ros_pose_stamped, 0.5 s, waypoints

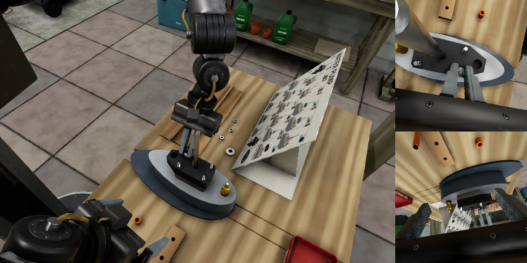R 466 -8 992, 17 56 -81, -96 29 0, 110. L 480 212 947, -8 -43 -90, -99 17 0, 12. Base. Camera 602 -128 1468, -18 61 -77, 94 34 5
right_pose: {position: {x: 0.4659, y: -0.0077, z: 0.9919}, orientation: {x: -0.566, y: 0.764, z: 0.184, w: 0.250}}
right_gripper: {position: 0.1096}
left_pose: {position: {x: 0.4799, y: 0.2121, z: 0.9465}, orientation: {x: 0.628, y: -0.744, z: 0.146, w: 0.173}}
left_gripper: {position: 0.0121}
base: {forward: 0.0000, left: 0.0000, turn_left: 0.000}

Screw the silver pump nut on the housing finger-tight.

right_pose: {position: {x: 0.4658, y: -0.0071, z: 0.9918}, orientation: {x: -0.566, y: 0.764, z: 0.183, w: 0.250}}
left_pose: {position: {x: 0.4796, y: 0.2131, z: 0.9454}, orientation: {x: 0.625, y: -0.747, z: 0.146, w: 0.174}}
left_gripper: {position: 0.0221}
